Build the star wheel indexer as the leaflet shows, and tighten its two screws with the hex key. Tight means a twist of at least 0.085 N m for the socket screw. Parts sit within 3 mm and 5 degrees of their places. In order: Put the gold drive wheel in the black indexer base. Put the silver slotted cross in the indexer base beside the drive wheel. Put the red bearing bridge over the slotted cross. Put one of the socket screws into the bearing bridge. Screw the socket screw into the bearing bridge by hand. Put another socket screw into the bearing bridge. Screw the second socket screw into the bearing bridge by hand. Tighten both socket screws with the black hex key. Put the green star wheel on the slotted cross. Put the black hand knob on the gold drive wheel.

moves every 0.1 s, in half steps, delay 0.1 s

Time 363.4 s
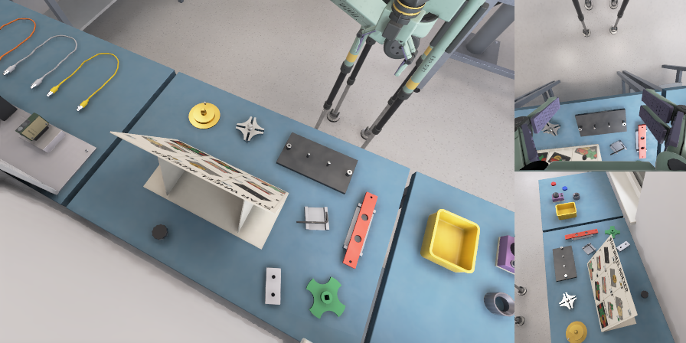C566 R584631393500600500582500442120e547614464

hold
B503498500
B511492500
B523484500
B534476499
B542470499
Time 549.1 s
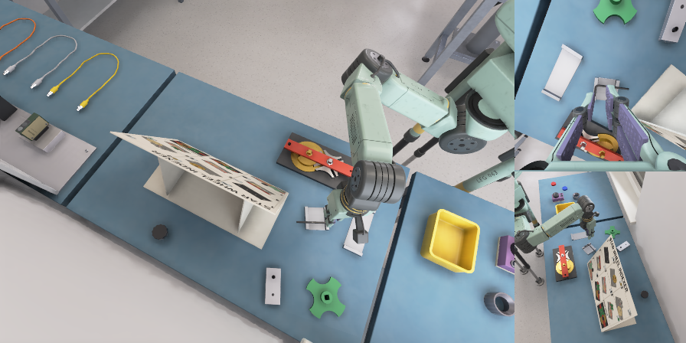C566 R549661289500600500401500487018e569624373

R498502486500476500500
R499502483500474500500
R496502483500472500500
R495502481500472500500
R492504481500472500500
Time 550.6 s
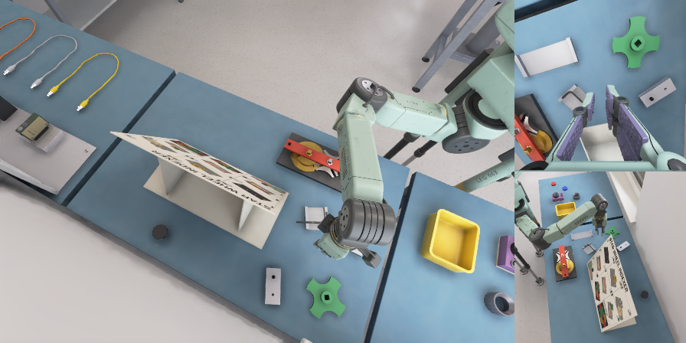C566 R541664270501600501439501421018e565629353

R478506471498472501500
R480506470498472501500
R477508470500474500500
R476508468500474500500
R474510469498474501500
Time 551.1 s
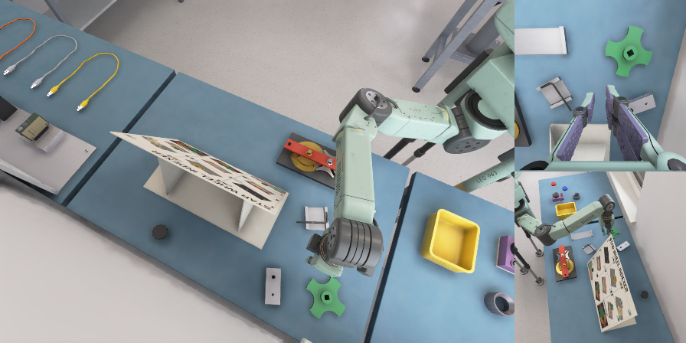C566 R535665262501600500461501408018e566629343

R463518474500474503500
R451524478500476503500
R438532482500478500500
R430536485500478500500
R429538486498480501500
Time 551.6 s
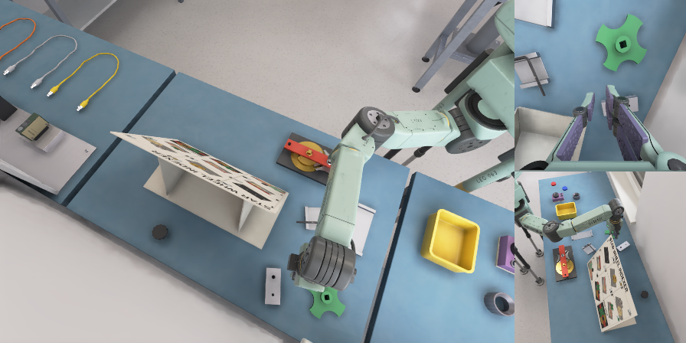C566 R521672256501600500483501402018e567634330

R436534488500482503500
R448528491500486503500
R464518491500490503500
R481510495
hold
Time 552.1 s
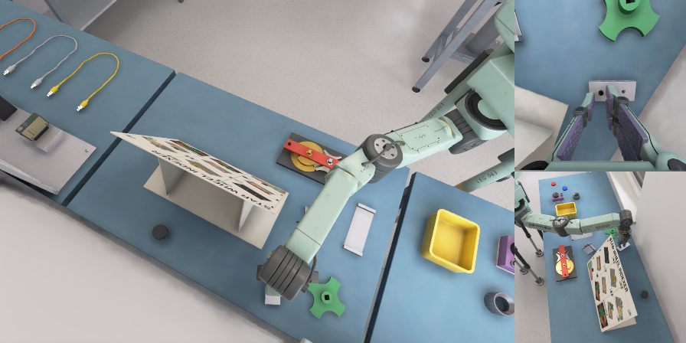C566 R509679254501600500494500400018e571637316

hold
hold
hold
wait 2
R500502500
R500504500
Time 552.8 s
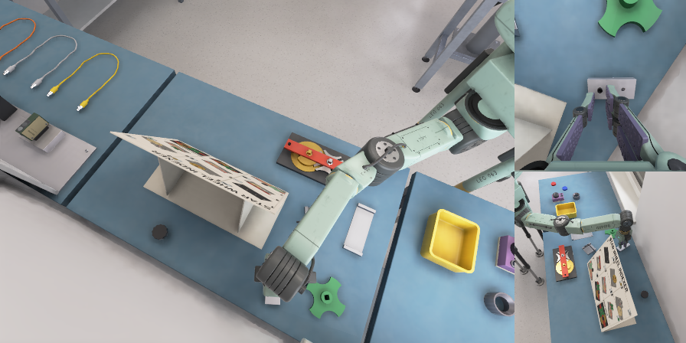C566 R509679254500600500494500400018e571637317

R500510500
R502512499
R502512499
R500510500
R500510503
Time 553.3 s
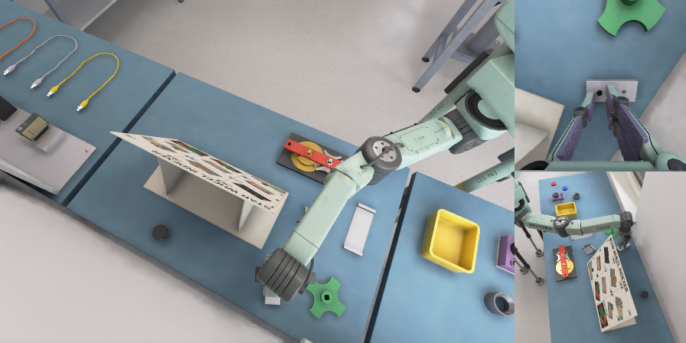C566 R509682254500600500494500400018e570639318

R500508500
hold
hold
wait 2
R501500502
hold
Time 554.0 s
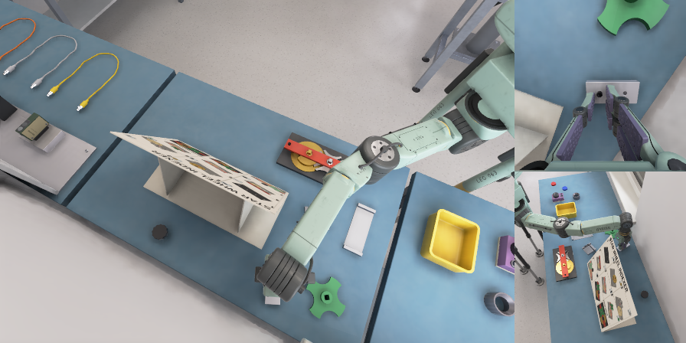C566 R509683254500600500494500400018e569639319

R500502500
hold
R500504500
hold
R500502500
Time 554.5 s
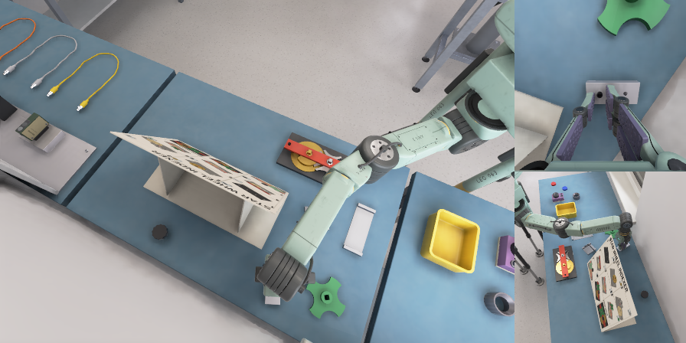C566 R509683254500600500494500400018e569639320

R500502500
hold
R500502500
hold
R500502500
R500502500
R500502500
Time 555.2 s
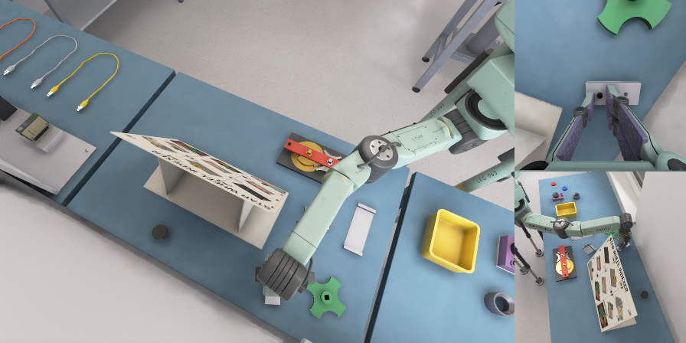C566 R509684254500600500494500400018e569640320

R500502500
R500504500
hold
R500500500
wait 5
R498500501500500500489
hold
hold
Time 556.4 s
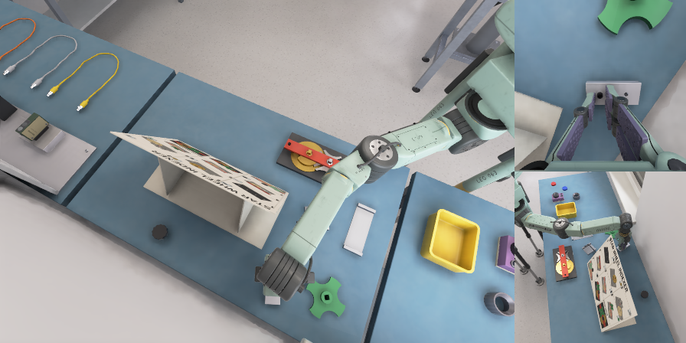C566 R509684254500600500494500400010e569640320

hold
hold
R500500500500500500497
hold
hold
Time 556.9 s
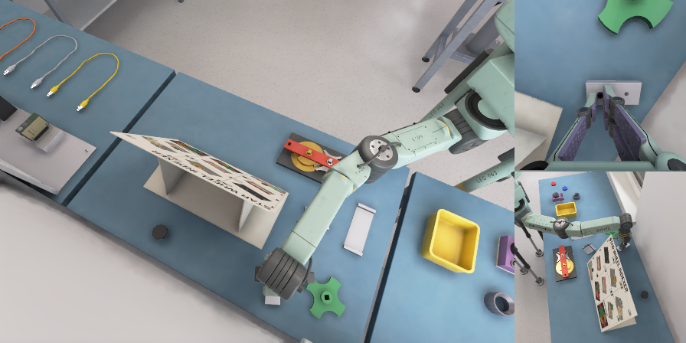C566 R509684254500600500494500400009e569640320

hold
hold
hold
hold
R500490500
R500476500
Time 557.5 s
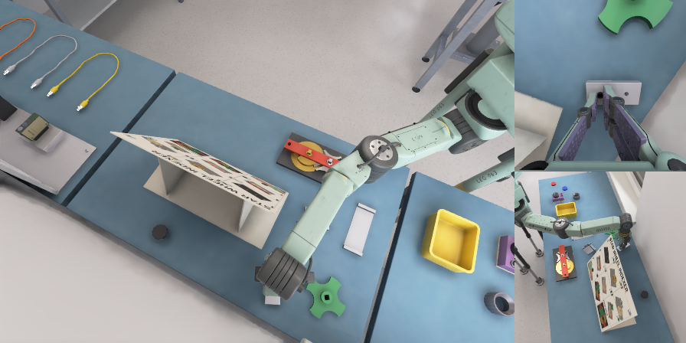C566 R509683254500600500494500400009e569639319

R503460497
R510452497500498500500
R527452501500494500500
R545458504500490500500
R563466513500488500500
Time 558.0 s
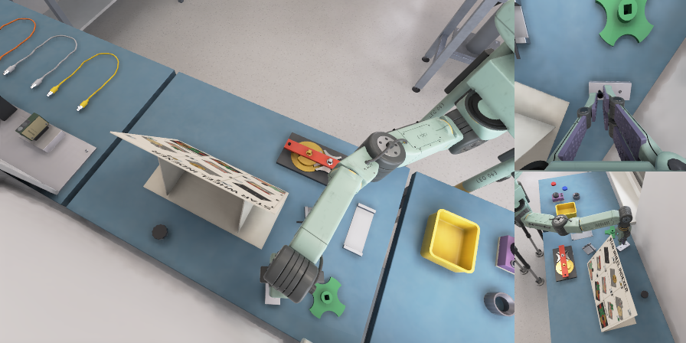C566 R515672254499600500498500400009e570634322

R575472518499488498500
R578476528499488498500
R570482538500488497500
R556488545500488497500
R543492548500488497500
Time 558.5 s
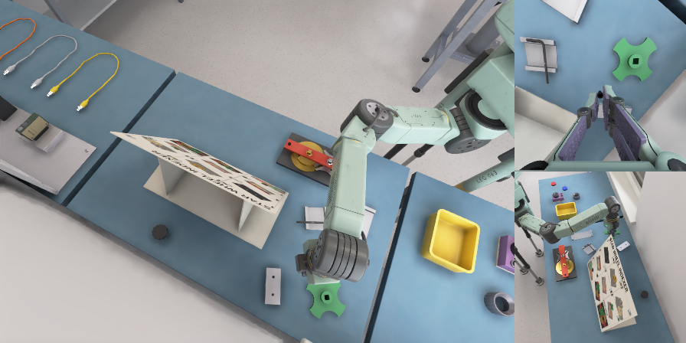C566 R533666262499600499509499400009e565630343

R538494552500486497500
R538494552500486497500
R536496553500486497500
R537498557502484499500e509480568
R537498557502484499500
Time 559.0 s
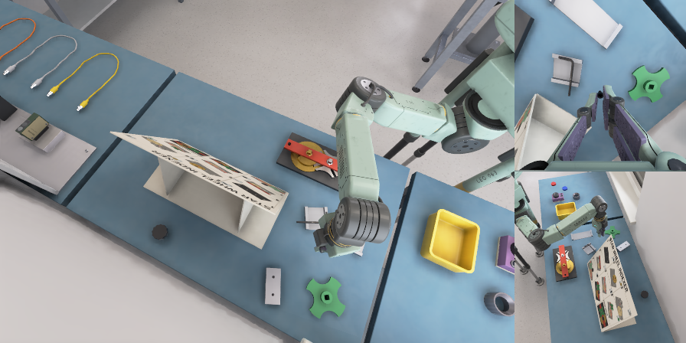C566 R543665276499600499522500403009e566629360

R541496559500486497500
R541498559500486497500e513500565
R540498563502484499500
R541496565502484499500
R541498565500486497500
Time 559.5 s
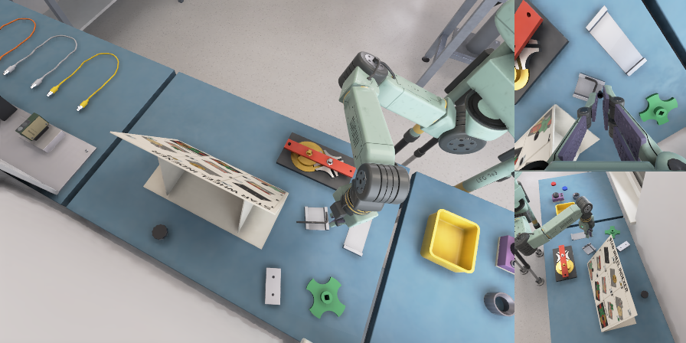C566 R554664292499600499536500407009e569628378

R541498568500486497500e525500568
R537498566502486499500e536480569
R537500563502486499500
R535500557500488497500e532500557
R526502546500490497500
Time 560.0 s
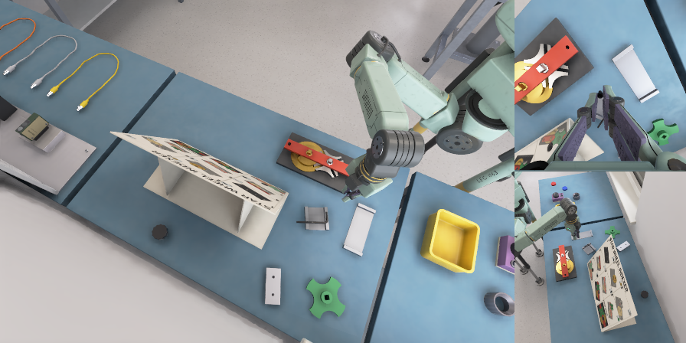C566 R564664309500600499547500412009e578627396

R515500534
R510500518
R504500507500498500500
hold
R500500500502500499500
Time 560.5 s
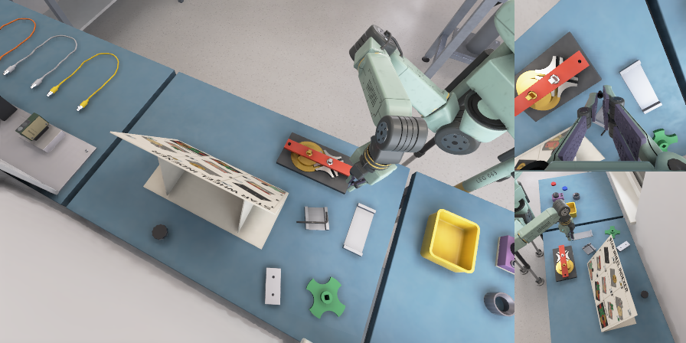C566 R566664314500600499550499413009e580628400

hold
hold
R500500497 B500500499
R502500493500498500500 B500500497
R505500488 B500500494
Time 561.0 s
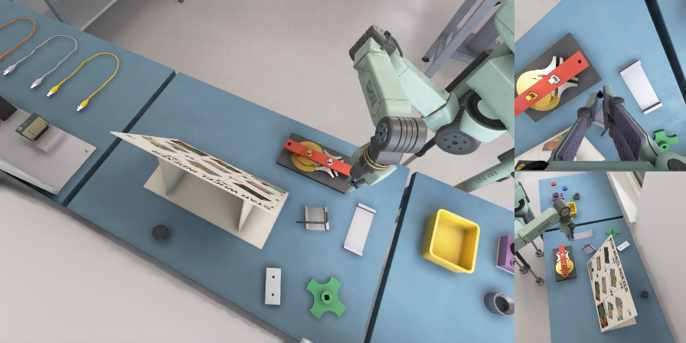C566 R566664314500600500550500413009e579628400

R507500484500496500500 B500500492
R509500480 B500500489
R509500477498496501500 B500500487
R511500473498494501500 B500500485
R513500469500492500500 B500500484
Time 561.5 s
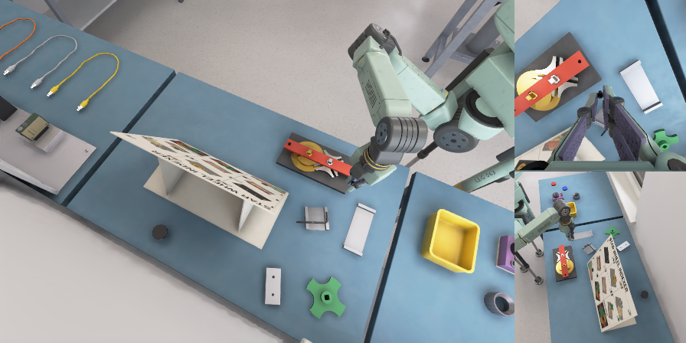C566 R566664314500600499550500413009e578627401

R515500464499492498500 B500500483
R518500462499492498500 B500500480
R518500462500492500500 B500500479
R518500459500492500500 B500500478
R518500456500492500500 B500500477
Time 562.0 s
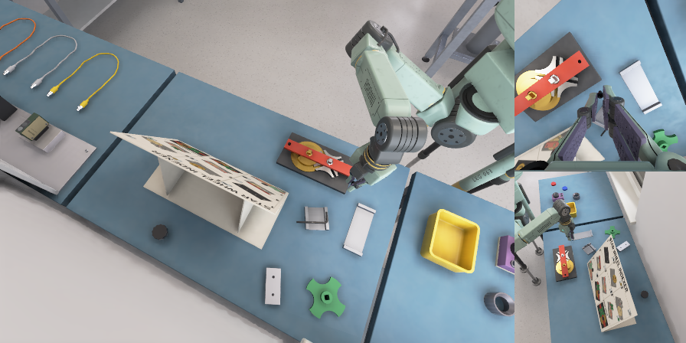C566 R566664314500600500550500413009e576625401

R520500455500490500500 B500500476
R520500455498490501500 B500500476
R520500455498490501500e486486462 B500500476
R520500455500490500500 B500500477
R520500455499490498500 B500500477
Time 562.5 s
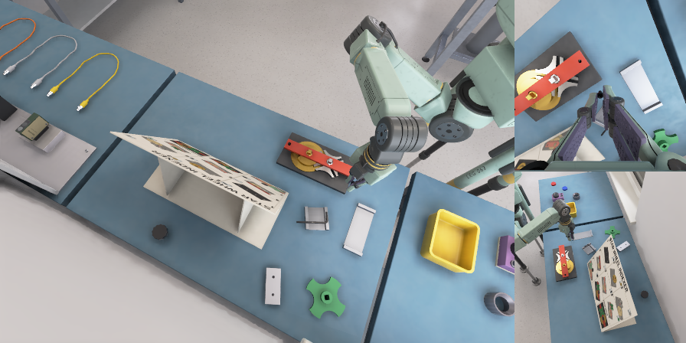C566 R566664314500600500550500413009e574622402

R518500456499492498500 B500500477
R518500459500492500500 B500500477
R516500460500492500500 B500500479
R516500463498492501500 B500500481
R516500466498492501500 B500500482
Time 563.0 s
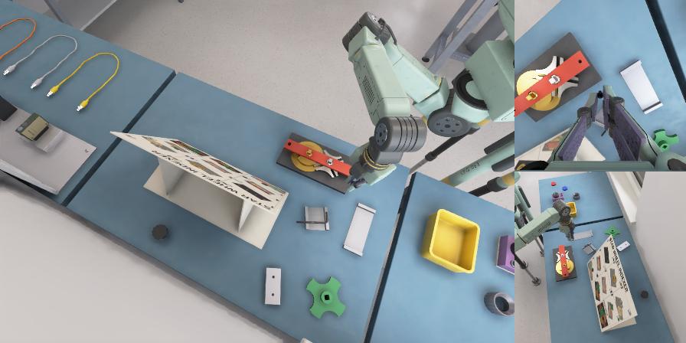C566 R566664314500600499550499413009e573620403

R514500470500494500500 B500500484
R511500473500494500500 B500500485
R509500477 B500500488
R507500481500496500500 B500500489
R506500485 B500500492
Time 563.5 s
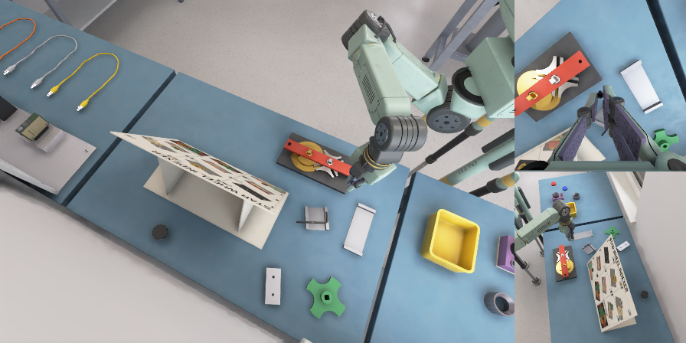C566 R566664314500600500549500413009e572619403

R504500489499498498500 B500500494
hold
R502500499
hold
hold
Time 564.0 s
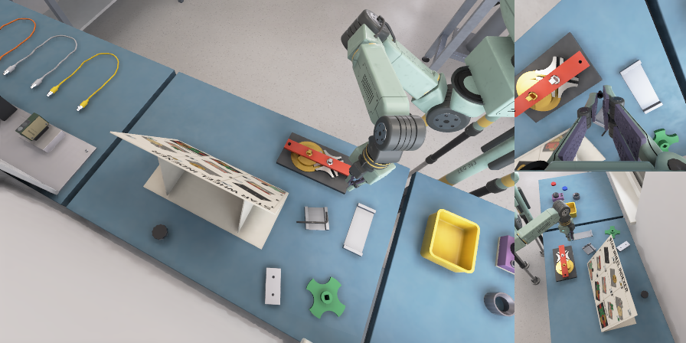C566 R566664314500600499549499413009e572620404

hold
R502500506500496500500
R505502512500492500500
R505502519500486500500
R506502523500482500500
R509504529500478500500
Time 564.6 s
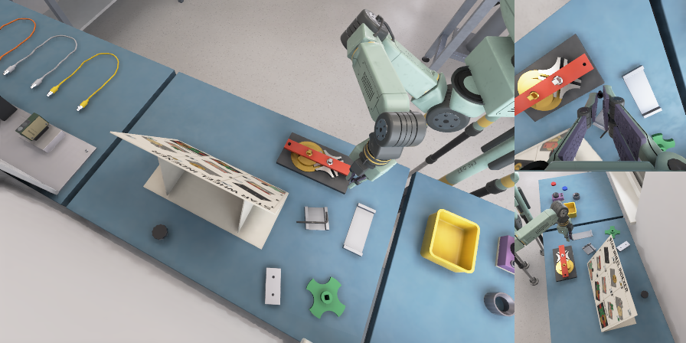C566 R567664318500600499557499418009e572622407

R510506531501476502500
R512510529503476500500
R512512524502476499500
R509512521502476499500
R508512519500476500500
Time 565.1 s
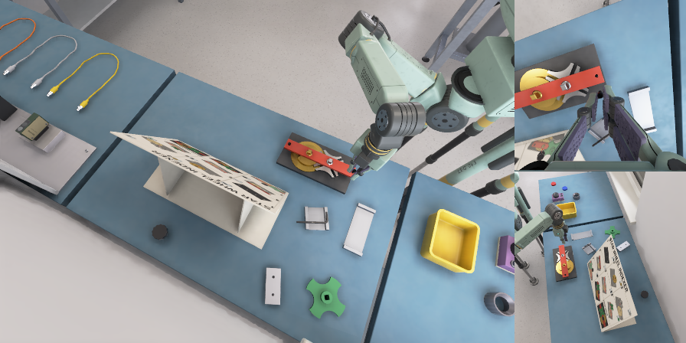C566 R570667325500600500574500433009e573627413

R507514515500476500500
R507516512500476500500
R508518509502478499500
R506518508503480500500
R505516506501484502500
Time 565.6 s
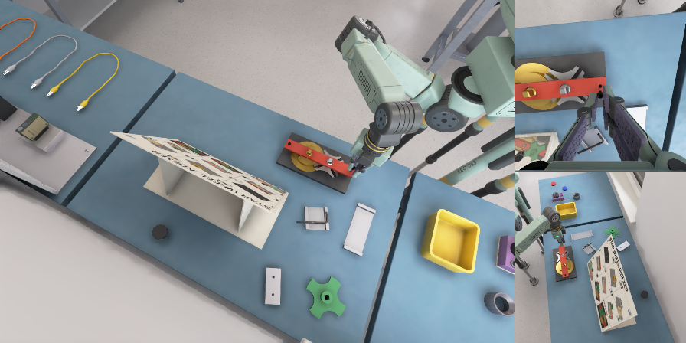C566 R572671329500600500587500450009e572633416

R503512503500490500500
R503506500
R502502499500498500500
hold
hold
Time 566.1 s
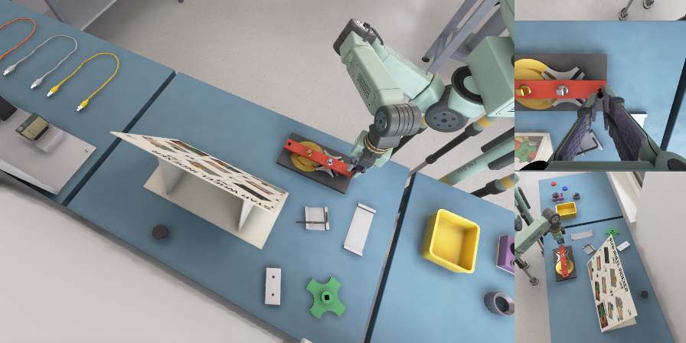C566 R573673329500600500589500455009e572634416

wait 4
R498502501
hold
hold
R500502500
hold
R500504500
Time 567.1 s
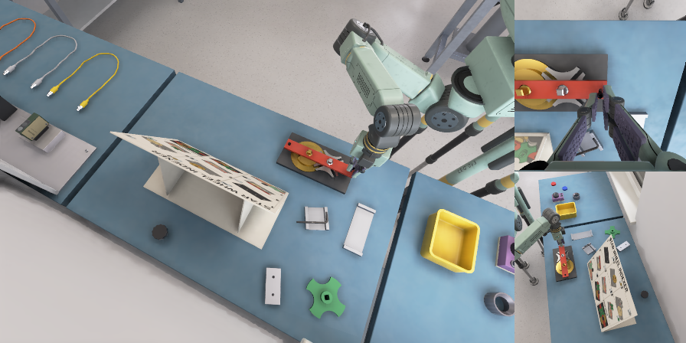C566 R573673329500600500589500455009e572635416

hold
R500502500
R500502500
hold
R500502500
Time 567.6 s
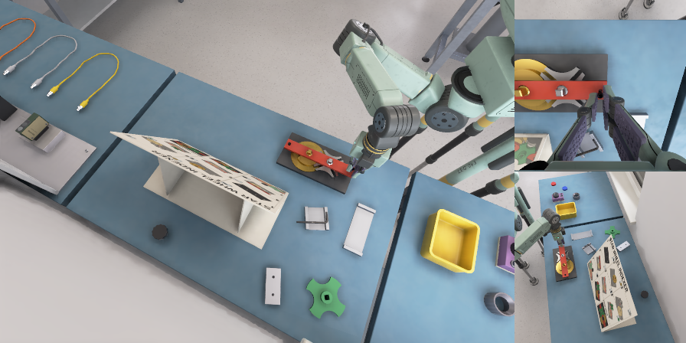C566 R573674329500600500589500455009e572635417

R500502500
R500502500
R500502500
R500502500
R500504500
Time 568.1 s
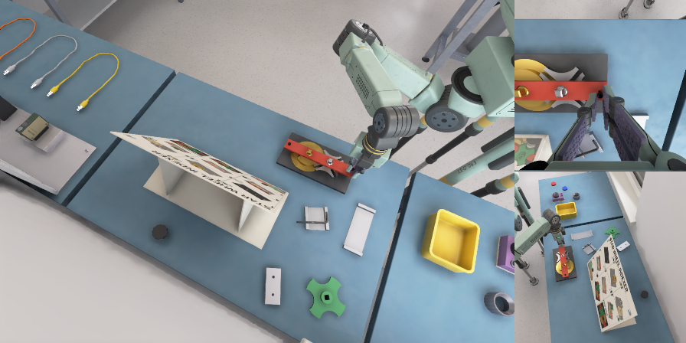C566 R573674329500600500589500455009e572635417

hold
R500502500
R500502500
R500504500
hold
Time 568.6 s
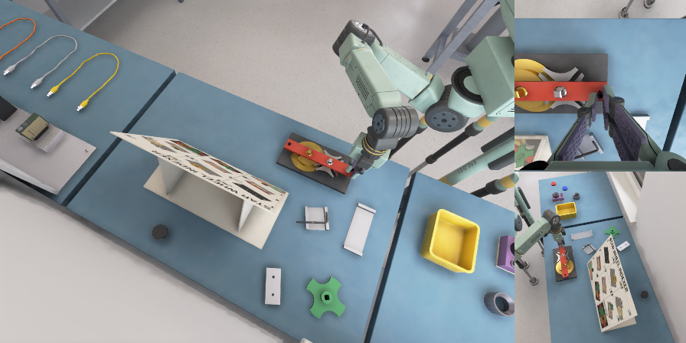C566 R573675329500600500589500455009e572636417

R500502500
hold
R500502500
hold
R500502500
R500502500
R500502500
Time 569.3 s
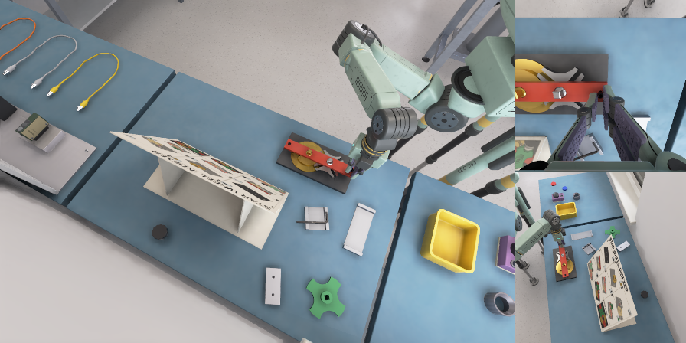C566 R572676329500600500589500455009e572636417

R500502500
R500502500
R500502500
hold
hold
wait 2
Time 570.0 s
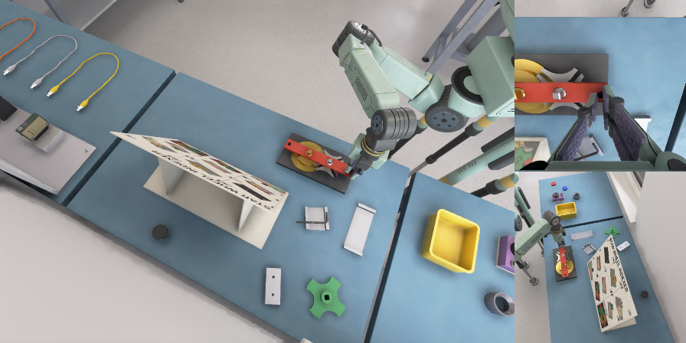C566 R572676329500600500589500455008e572636417

hold
hold
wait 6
R500500500500514500500
R500502500500530500500
R498502501500538500500
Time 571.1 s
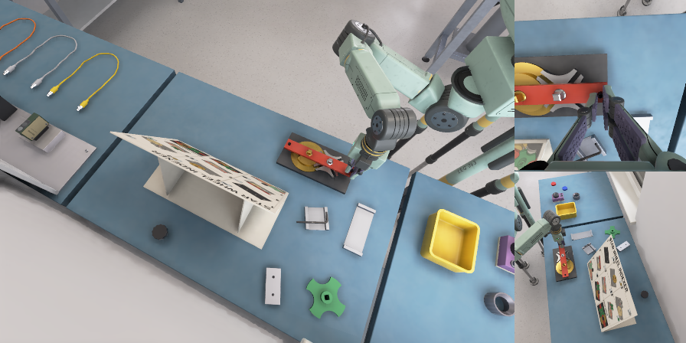C566 R572676329500600500584500446008e572635417

R498502501500540500500
R498504501500540500500
R498502501500540500500
R498502501500540500500
R498502501498540501500
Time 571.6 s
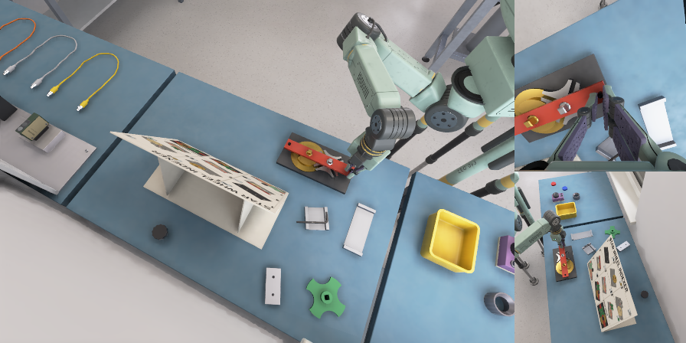C566 R572676330500600501558500419008e575631418

R498502501498540501500
R498502501500540500500
R498502501500540500500
R498502501500540500500
R498502501500538500500
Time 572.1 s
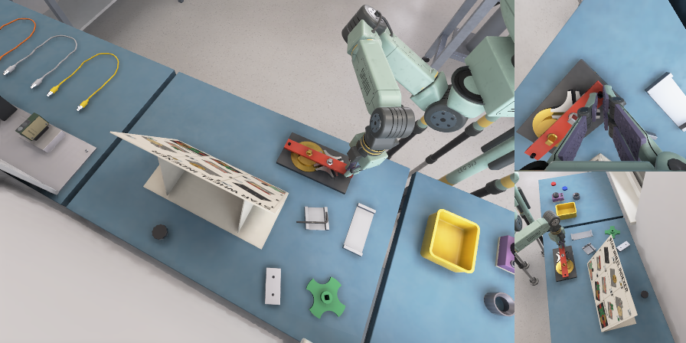C566 R572676330500600500524500403008e577626420

R498502501500540500500
R498502501500540500500
R500502503500540500500
R500502503498540501500
R501502502500540500500
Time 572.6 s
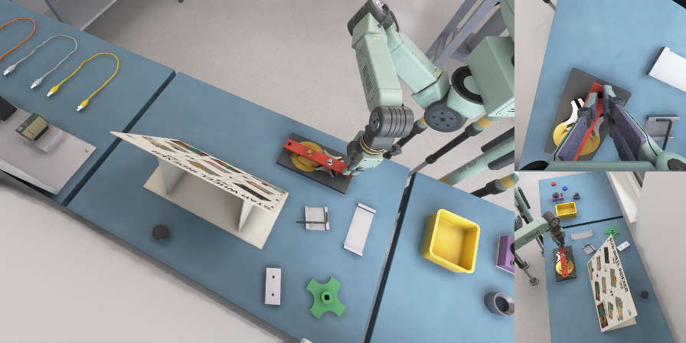C566 R572676331500600500487500401008e580621421

R501502502500538500500
R501502502500540500500
R501502502500540500500
R501502502500540500500
R501502502500540500500
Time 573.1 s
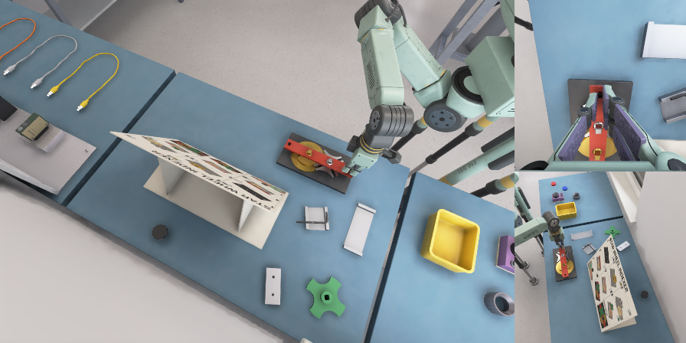C566 R572676331500600500451500413008e584616421

R501502502500538500500
R501502502500540500500
R501502502500540500500
R501502502500540500500
R501502502500540500500
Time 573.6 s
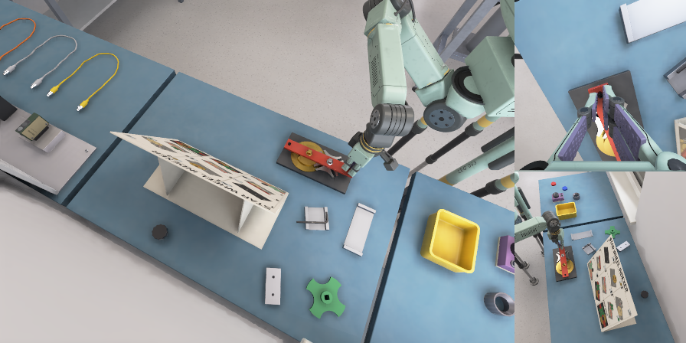C566 R572677332500600500423500436008e587611421

R501502502500538500500
R501502502500540500500
R501502502500540500500
R501502502500540500500
R503502500502540499500
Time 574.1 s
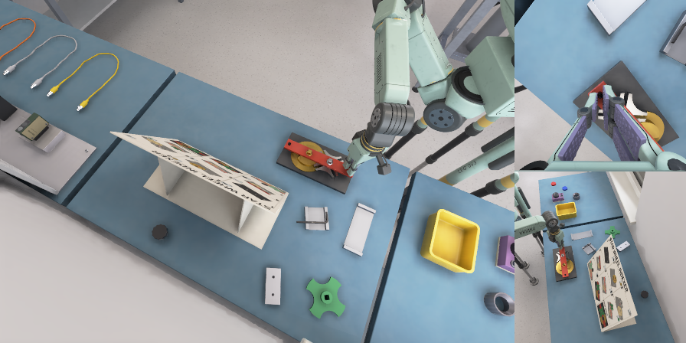C566 R572677332500600499405500469008e591605420

R503502500502540499500
R503502500500540500500
R503502500501538502500
R503502500501538502500
R503500500500540500500
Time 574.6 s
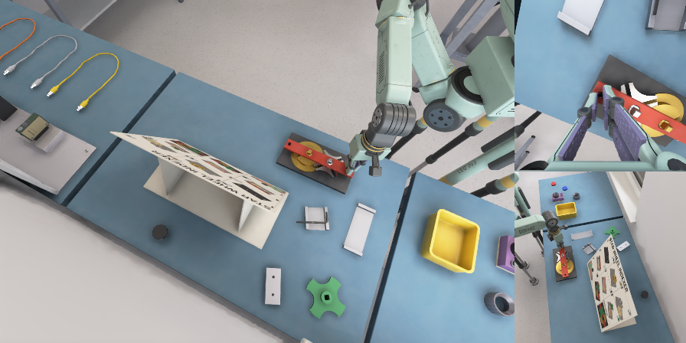C566 R573677332499600500400499506008e592604420

R503502500500540500500
R502502499500540500500
R502502499500538500500
R502502499500538500500
R502502499500538500500
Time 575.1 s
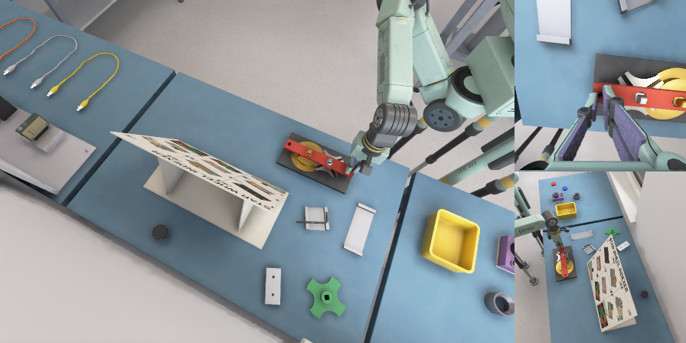C566 R573677332499600500409499542008e592604420

R502502499500540500500
R502500499500540500500
R502502499500540500500
R502502499500540500500
R502502499500538500500
